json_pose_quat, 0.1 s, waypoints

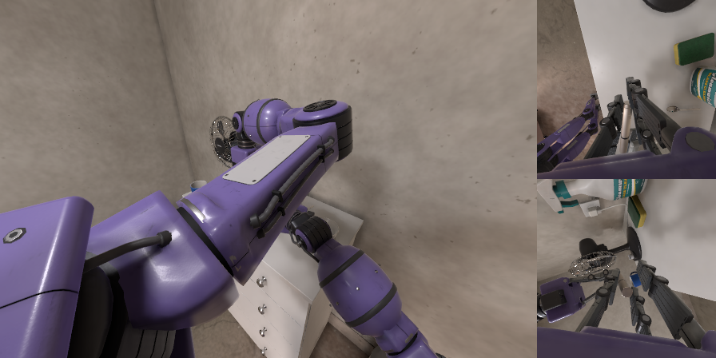R 493 414 159, 35 91 -24, -53 -2 -85, 28. L 503 526 178, 0 0 -100, 100 10 0, 13. Camera 101 61 547, 65 58 -49, 67 -74 0
{"right": {"position": [0.493, 0.414, 0.159], "rotation": [0.615, -0.713, 0.333, 0.044], "gripper": 0.028}, "left": {"position": [0.503, 0.526, 0.178], "rotation": [0.001, -0.673, -0.740, 0.001], "gripper": 0.013}}

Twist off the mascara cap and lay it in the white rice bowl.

{"right": {"position": [0.494, 0.415, 0.159], "gripper": 0.007}, "left": {"rotation": [-0.001, -0.677, -0.736, 0.000], "gripper": 0.007}}
